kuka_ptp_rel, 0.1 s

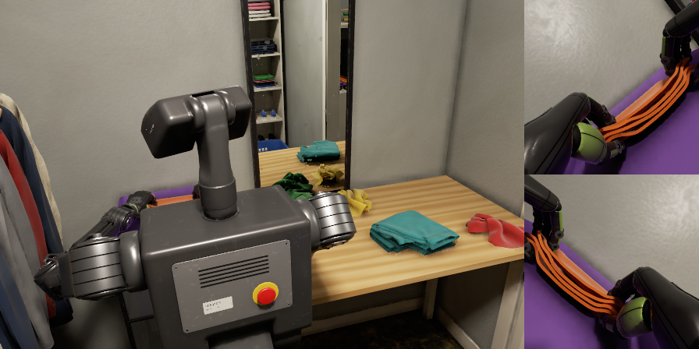R joints 48 9 -46 69 -7 -31 45, 721 -19 918, 63 18 -75, 72 21 66, 11, tips 16 33 125, 21 59 126, 4 58 125, -12 52 121, -27 54 109. L joints 55 30 -57 66 39 -12 19, 733 144 919, 60 -26 -75, -69 31 -66, 11, tips 16 -32 125, 21 -59 126, 4 -57 126, -13 -52 122, -27 -54 109. Torso joints 405. Base. Camera -608 88 1580, 89 -24 -40, -28 -96 -6

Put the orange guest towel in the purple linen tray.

R: PTP_REL {A1 0.33, A2 -0.14, A3 -0.05, A4 -0.36, A5 0.21, A6 0.03, A7 -0.10}
R: GRIP(14.5)
R: SET_thumb({thumb_x -0.1, thumb_y -3.1, thumb_z 0.0})
R: SET_index({index_x 0.4, index_y 3.4, index_z -0.1})
R: SET_middle({middle_x -0.4, middle_y 3.0, middle_z 0.0})
R: SET_ring({ring_x 0.0, ring_y 3.2, ring_z 0.0})
R: SET_little({little_x 0.4, little_y 3.7, little_z 0.0})
L: PTP_REL {A1 0.38, A2 -0.15, A3 -0.33, A4 -0.39, A5 0.32, A6 0.10, A7 -0.08}
L: GRIP(14.4)
L: SET_thumb({thumb_x 0.0, thumb_y 3.0, thumb_z 0.0})
L: SET_index({index_x 0.0, index_y -2.6, index_z 0.0})
L: SET_middle({middle_x 0.0, middle_y -4.0, middle_z 0.0})
L: SET_ring({ring_x 0.5, ring_y -2.7, ring_z -0.5})
L: SET_little({little_x -0.6, little_y -4.7, little_z 0.0})
